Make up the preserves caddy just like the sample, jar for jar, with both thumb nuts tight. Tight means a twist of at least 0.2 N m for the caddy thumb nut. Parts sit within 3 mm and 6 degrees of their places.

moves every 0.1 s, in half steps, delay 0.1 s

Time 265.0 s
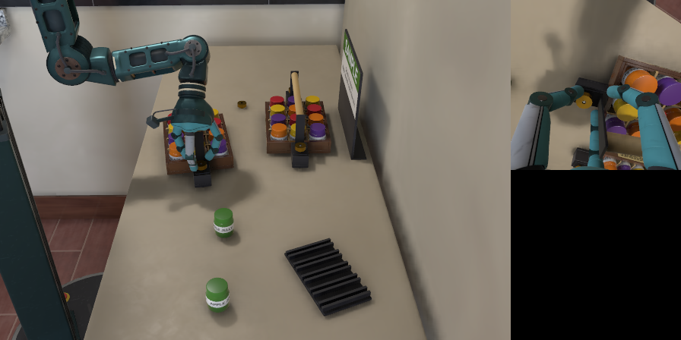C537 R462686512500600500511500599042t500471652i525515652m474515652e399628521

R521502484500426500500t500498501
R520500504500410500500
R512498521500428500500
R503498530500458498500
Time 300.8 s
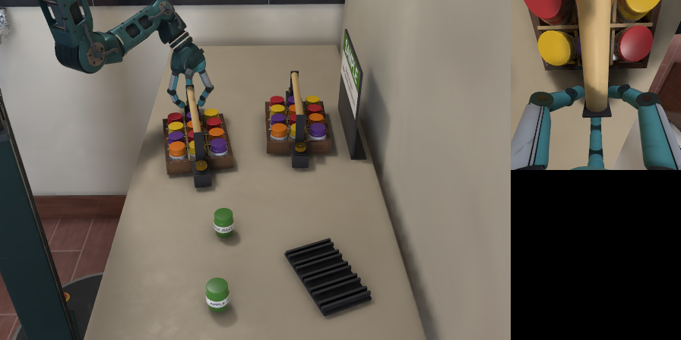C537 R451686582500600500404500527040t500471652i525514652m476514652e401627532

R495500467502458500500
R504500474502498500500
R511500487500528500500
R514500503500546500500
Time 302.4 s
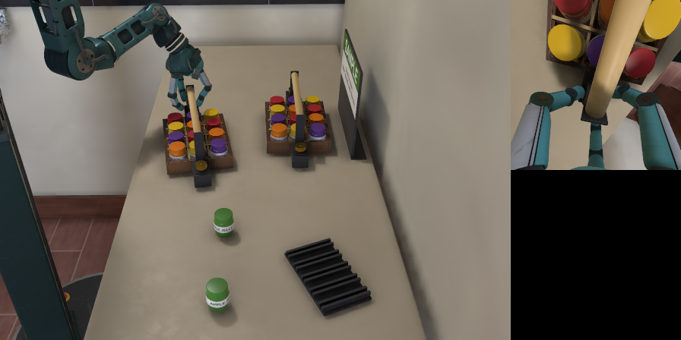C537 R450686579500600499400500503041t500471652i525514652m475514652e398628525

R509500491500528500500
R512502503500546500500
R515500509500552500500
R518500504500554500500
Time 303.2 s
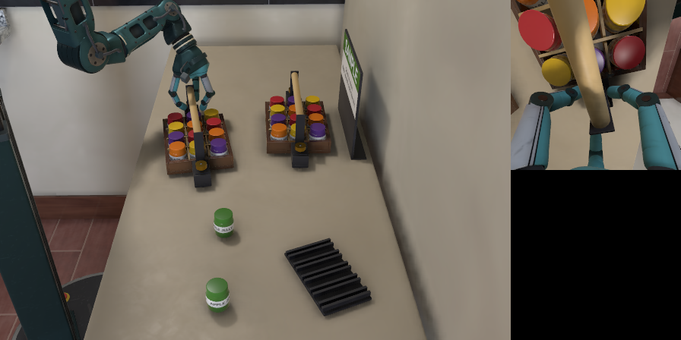C537 R455686578500600501418499557042t500471652i525514652m473515653e403627532

R483498529500468500500m501499500
R482500519500454500500m499501500
R488498505500460500500
R494500497500476500500
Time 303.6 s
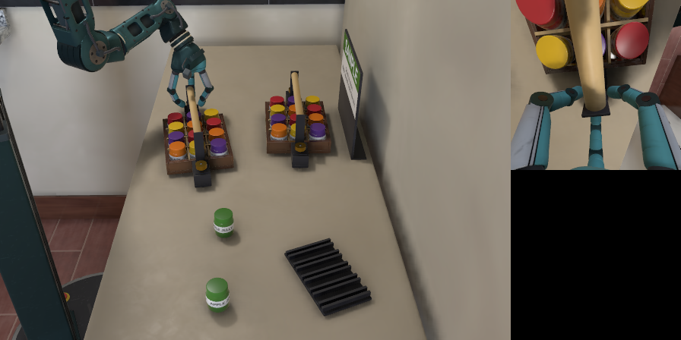C537 R452686582500600500408500539041t500471652i525514652m476514652e402627533

hold
hold
R500500500
R498500500500496500500
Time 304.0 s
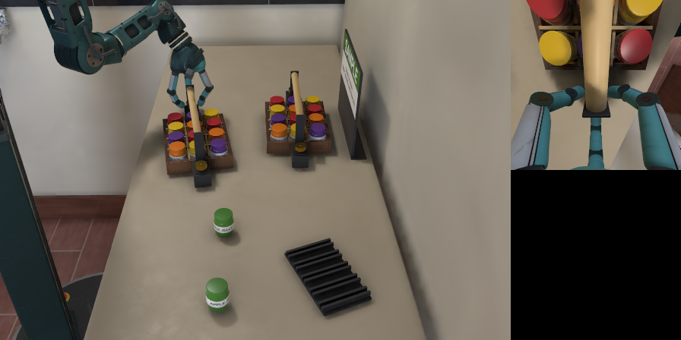C537 R452686582500600500405500533041t500471652i525514652m475515652e401628531

R494504496500472500500
R489506491500450500500
R492504479500452500500
R496500472502468500500
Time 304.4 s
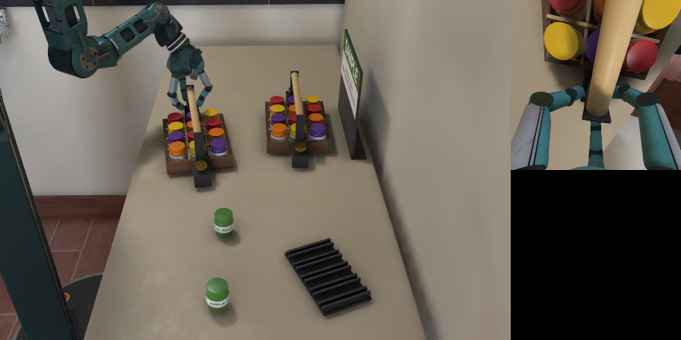C537 R450687581500600499400500509041t500471652i525514652m475515652e399628527

R504500476502500500500
R509500487500528500500
R514502501500544500500
R515502509500552498500
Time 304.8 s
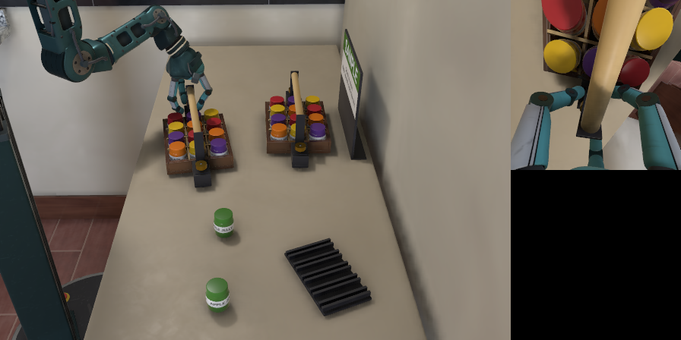C537 R451687576499600500401499514043t500471652i525514652m472516653e397628523

R518502506498554498500
R518502498498554500500m505497499
R516500499498550500500m506497499
R509498509500540500500m507496499
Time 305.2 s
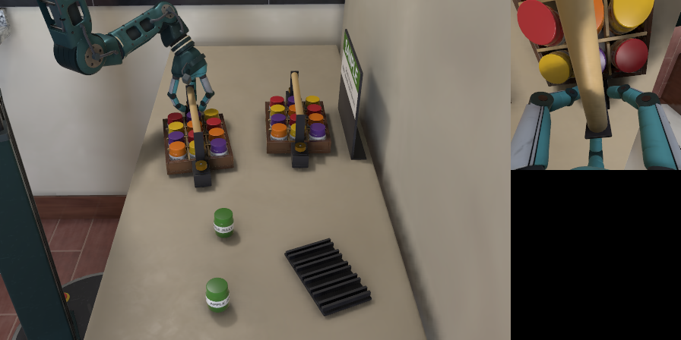C537 R454687578500600501413500550044t500471652i525514652m471517653e401628530

R496498524500504500500m506496499
R485500531500462500500m501499500
R479500516498426500500m498501500
R478500494500410500500
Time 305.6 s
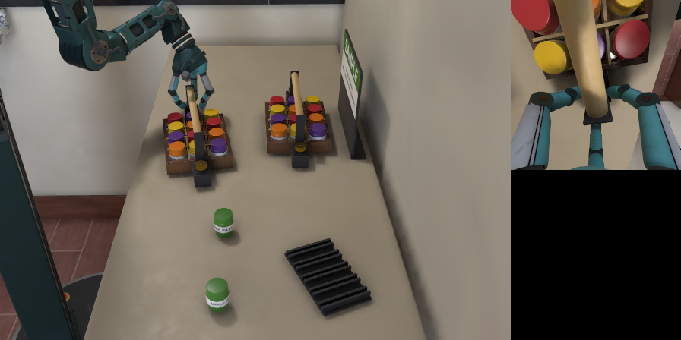C537 R453687582500600500409500542040t500471652i525514652m477513652e403627534

R486500475500428500500
R495498467502460500500
R504498474502498500500
R511500487500528500500
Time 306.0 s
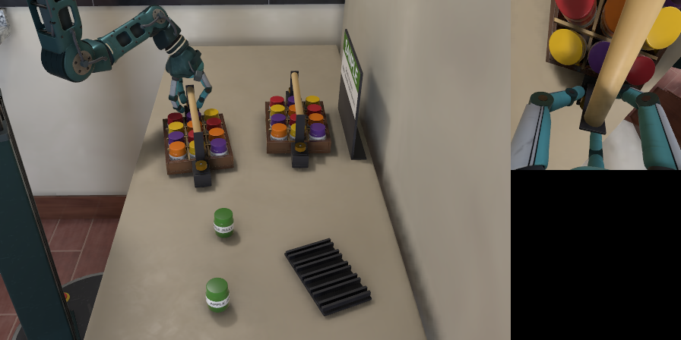C537 R450687577500600500400500501041t500471652i525514652m475515652e397628523

R512502501500546500500
R515500509500552498500
R518502504498554500500m505497499
R518502496498554500500
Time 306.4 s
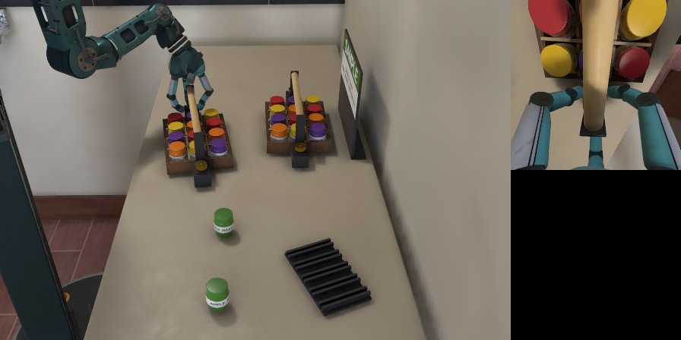C537 R452687578500600501405500532044t500471652i525514652m471517653e399628527

R516500499500552500500m506496499
R509500509500542500500m507496498
R496498522498504500500m507496498
R483498531498462500500m501499500
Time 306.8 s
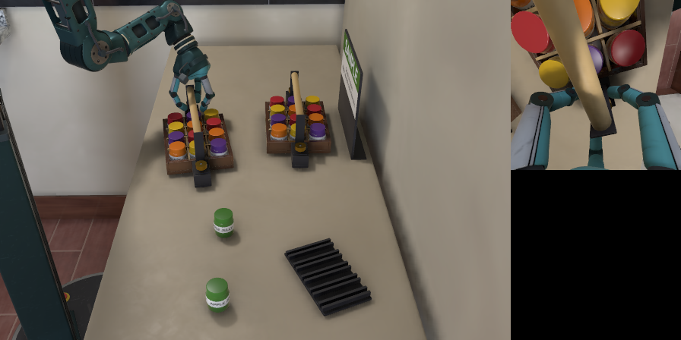C537 R455687579500600501420499560040t500471652i525514652m476514652e404627534

R477500516500426500500m498501500
R476500494500410500500m497502501
R486498475500428500500
R497498470502460500500
